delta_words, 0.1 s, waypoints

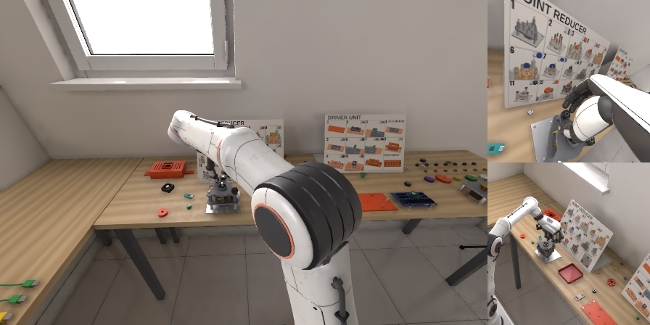R -90 468 603, -1 100 0, 68 0 73, 35, tips 21 38 176, 34 94 178, 9 95 178, -14 57 94, -30 56 85. Base. Camera 586, 0 56 83, 100 0 0

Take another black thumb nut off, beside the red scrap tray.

R left 1 ccw 1 close 5t500504500i499496500m500495500r500500500l500500498 B500500500
